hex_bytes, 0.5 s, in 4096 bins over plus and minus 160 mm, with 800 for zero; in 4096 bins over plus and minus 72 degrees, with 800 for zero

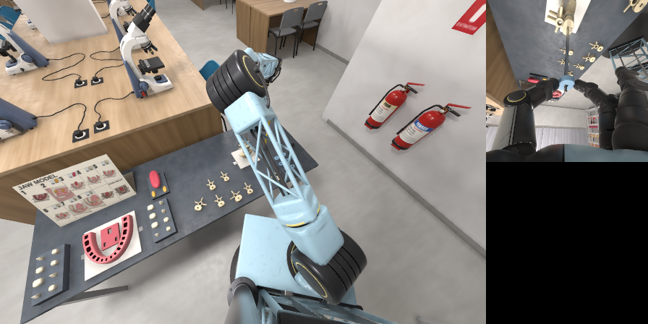R 30 622 681, -36 86 -37, 72 0 -69, 25, tips 0 -26 175, 30 95 176, 0 22 177, -30 96 176. Camera 999, 0 84 54, 100 0 0

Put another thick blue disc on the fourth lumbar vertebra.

8B27F69157F98007F4EF5800800800800800800800800800800800800
